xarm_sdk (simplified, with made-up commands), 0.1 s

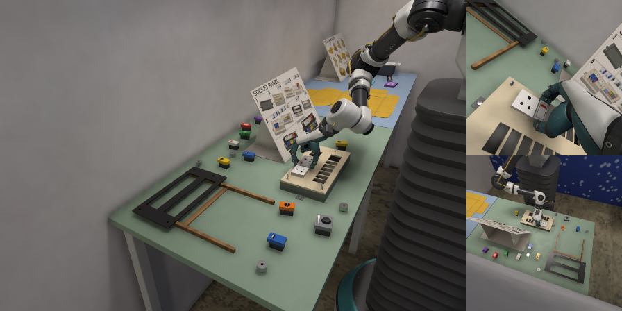R 165 -436 56, 5 0 -100, 10 -100 0, 39, tips 16 19 124, 24 73 125, 6 73 125, -10 43 56, -22 42 51. Base. Camera 1018 -58 599, -68 -55 -48, -61 79 -4
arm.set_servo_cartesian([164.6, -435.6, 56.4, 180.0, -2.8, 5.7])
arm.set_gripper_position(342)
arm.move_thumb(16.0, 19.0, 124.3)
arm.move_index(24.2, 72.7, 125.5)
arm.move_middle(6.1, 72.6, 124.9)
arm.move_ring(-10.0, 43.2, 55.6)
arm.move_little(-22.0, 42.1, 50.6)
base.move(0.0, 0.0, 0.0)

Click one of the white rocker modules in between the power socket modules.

arm.set_servo_cartesian([164.3, -435.9, 50.3, 180.2, -2.7, 5.6])
arm.set_gripper_position(215)
arm.move_thumb(18.0, 50.0, 115.3)
arm.move_index(21.2, 55.7, 121.5)
arm.move_middle(6.1, 58.6, 120.9)
arm.move_ring(-10.4, 42.6, 55.8)
arm.move_little(-21.3, 41.2, 51.0)
base.move(-0.1, 0.0, 0.0)
